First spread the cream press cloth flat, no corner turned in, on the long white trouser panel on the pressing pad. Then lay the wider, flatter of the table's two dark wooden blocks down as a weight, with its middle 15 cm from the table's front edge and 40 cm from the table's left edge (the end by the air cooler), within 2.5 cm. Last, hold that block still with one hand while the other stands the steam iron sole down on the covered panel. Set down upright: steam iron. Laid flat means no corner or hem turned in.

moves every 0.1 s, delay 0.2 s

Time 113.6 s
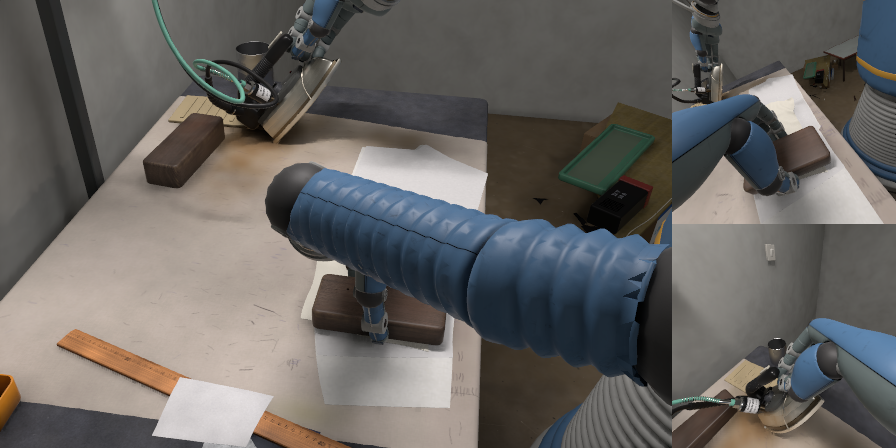C537 R481629568443582501492494599000t526568694i538584698m508580697r478598692e608538590 L516667428518598499483502401082t526480698i537373700m507371699r478371694e559570319

R525508444500495496500t505523490m500494497e485499483
R524506444500495497500t505521492m501493497r500498500e484499481
R523504445499495497500t504517494i500488496m501495498e484498480
R524504446499495497500t504519493i500487495m500497498e484498479
R524503447499495497500t504520493i500486495r500499500e484498478
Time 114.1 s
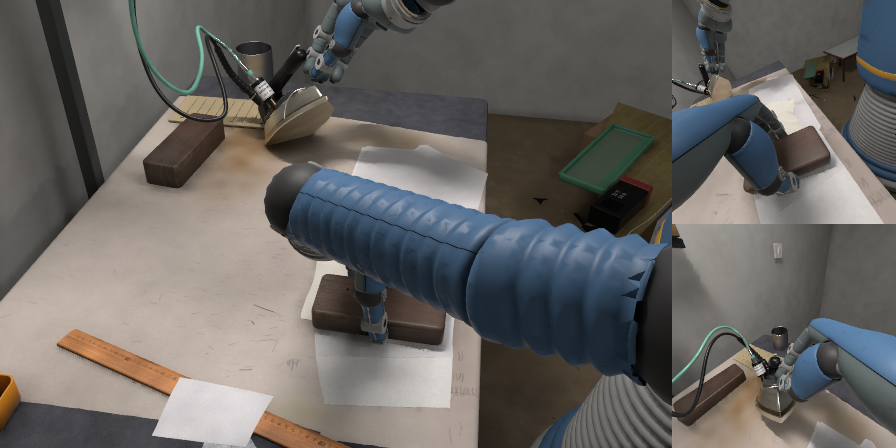C537 R491631546444583498486493599000t525568695i536584698m508579698r478595692e604535585 L516667428518598499483502401082t526480698i537373700m507371699r478371694e558570319

R525504447500495497500t504522491i499486494m500496497r500498500e484498477
R525504449500495497500t504522491e483499475 L501498500
R525505449t505523491i499486494r500498500e482500474
R525505449499496497500t505523491i499484494m501495498r500498500e483500473
R525505447499495498500t505524490i499484493e483500472
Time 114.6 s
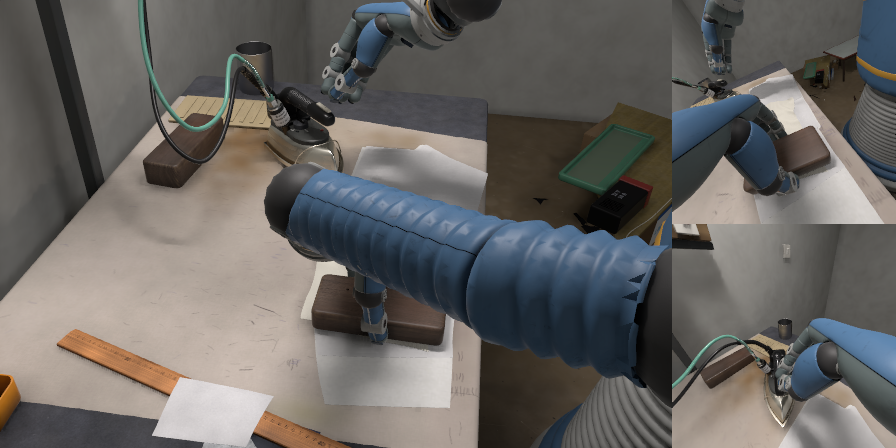C537 R500631524445583495480493598000t525568695i537584699m507580697r478593693e599532575 L516667428518598499483502401082t526480698i537373700m507371699r478371694e558571319

R525504447499495498500t505524490i499483493r500498500e483501471
R525504449500495498500r500498500e481509474
R523504451500496498500m500494497e478522481
R522506454500496498500r500498499e476535487
R521508457499497498500e475544490 L501498501
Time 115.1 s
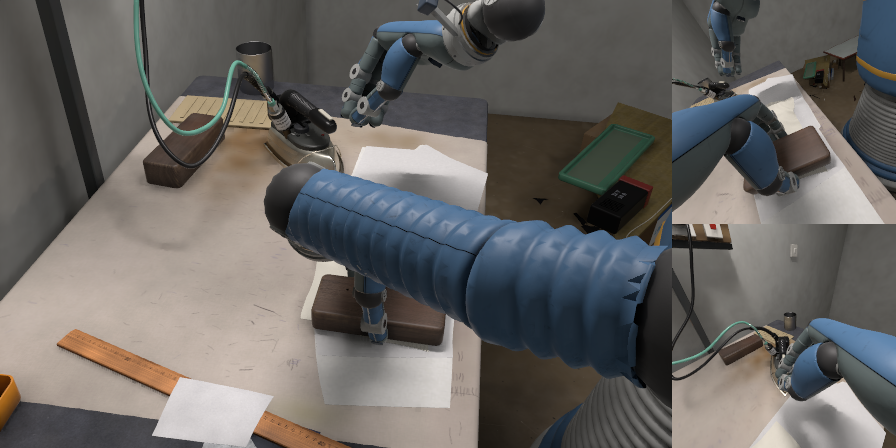C537 R509631502446584492475493597000t525569695i537584699m507580698r478590693e593530564 L516667428518598499483502401082t526479698i537373700m507371699r478371694e558570319

R519509461499497498500e476548491
R517510464e477549490
R515511469t505525489e480547490
R514512474e483543491
R512511479e486538491
